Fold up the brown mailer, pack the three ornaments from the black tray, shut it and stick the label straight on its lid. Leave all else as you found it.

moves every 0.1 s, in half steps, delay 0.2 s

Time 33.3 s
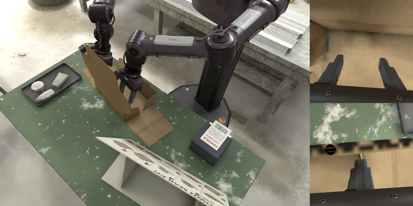C554 R442698436478596482437500578000e470615520 L475702408475595480438500578060e559618394

L579492459493500508500
L566536467494500506500
L543568480494500506503
L520580493495500504500e517530498
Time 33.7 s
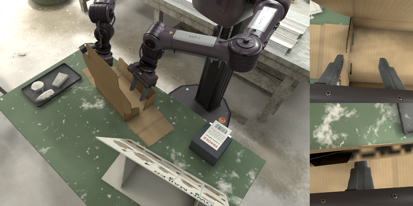C554 R443698436478596482437500578000e470615520 L490692402469592476438500579060e574614382

L504574497495500504494
L491552495495500504500
L483532489496500507477
L476524485496500507500
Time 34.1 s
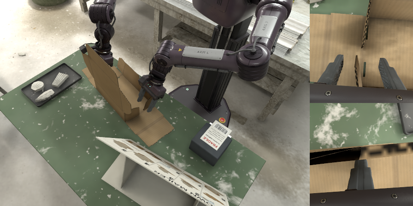C554 R443698436478596482437500578000e470615520 L495708399465590473438500579061e579621380

L473520483494500506482
L474516488
L482520495499500502492
L487518495
